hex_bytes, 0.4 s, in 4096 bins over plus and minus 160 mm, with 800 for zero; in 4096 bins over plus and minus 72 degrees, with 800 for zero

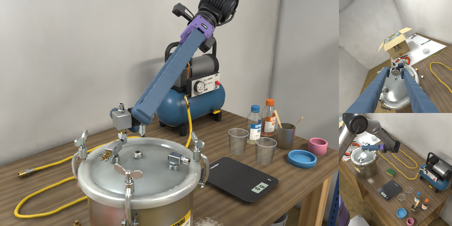R -70 311 728, -50 53 -69, -40 56 72, 58. Camera 642, 0 39 92, 100 0 0

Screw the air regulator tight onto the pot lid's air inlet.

8277D66B17FC7E07CBB25
